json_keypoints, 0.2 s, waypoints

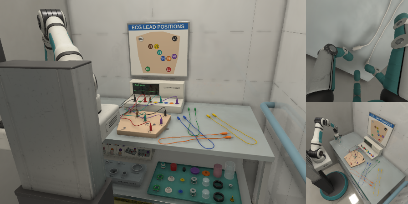R 478 434 75, 0 0 -100, -93 36 0, 40, tips 0 -28 133, 112 -36 130, 17 23 133, -16 23 133, -111 -36 131. Base. Camera -583 -429 570, 91 22 -35, 23 -97 -3
{"arm": {"points": [478.0, 433.4, 194.9, 505.9, 422.8, 74.9, 449.9, 444.3, 75.0], "thumb": [0.0, -28.0, 132.5], "index": [111.5, -36.0, 129.7], "middle": [16.8, 22.7, 132.6], "ring": [-16.2, 22.6, 132.6], "little": [-111.2, -36.1, 130.8]}, "base": [0.0, 0.0, 0.000]}

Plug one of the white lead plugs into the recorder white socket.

{"arm": {"points": [492.7, 437.0, 179.9, 516.7, 419.4, 59.9, 468.3, 454.5, 60.0], "thumb": [0.0, -27.9, 132.5], "index": [112.0, -36.2, 129.2], "middle": [16.7, 22.8, 132.3], "ring": [-16.2, 23.1, 132.5], "little": [-112.2, -36.4, 129.8]}, "base": [0.4, 0.0, 0.000]}
